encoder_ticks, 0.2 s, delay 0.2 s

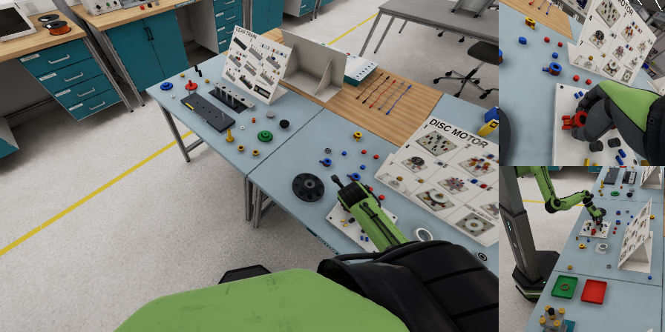R joints -17 39 105 -88 96, 325 -456 31, 0 0 -100, 10 -100 0, 28, tips 15 22 125, 24 65 126, 6 67 125, -10 43 55. Torso joints 794. Base. Head -10 56. Camera 119 -12 736, 55 -10 -83, -18 -98 0
1853,2489,3245,1046,3142,28,15,22,125,24,65,126,6,67,125,-10,43,55,794,0,0,2048,1932,2688

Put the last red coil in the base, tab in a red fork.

1853,2488,3238,1051,3141,50,15,15,125,23,78,126,6,81,125,-10,42,61,793,0,0,2048,1932,2688
